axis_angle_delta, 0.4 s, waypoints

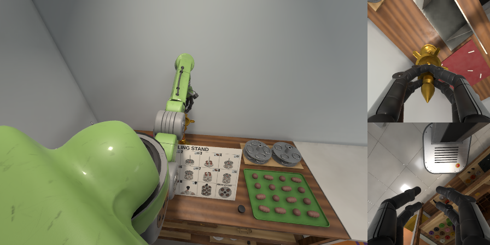R 192 -176 808, 0 0 -100, 0 100 0, 29, tips 18 -23 147, 18 23 146, -18 23 146, -18 -23 147. L 506 560 1165, 1 0 -100, -100 -3 -1, 0, tips 18 4 145, 18 -5 145, -18 -19 146, -18 16 146. Base. Head 50 42. Camera 86 66 1653, 48 57 -67, 77 -64 0

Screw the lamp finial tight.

right position: 0.1 0.0 0.0; rotation: 0.60 -0.80 -0.02 0.1; thumb: 0.0 0.0 0.0; index: 0.0 0.0 0.0; middle: 0.0 0.0 0.0; ring: 0.0 0.0 0.0
left position: -0.1 0.0 0.1; rotation: 0.32 0.08 -0.95 0.2; thumb: 0.0 -2.5 -1.8; index: 0.0 3.6 -2.7; middle: 0.0 4.2 -2.5; ring: 0.0 -4.1 -2.6
base: 0.0 0.0 0.0
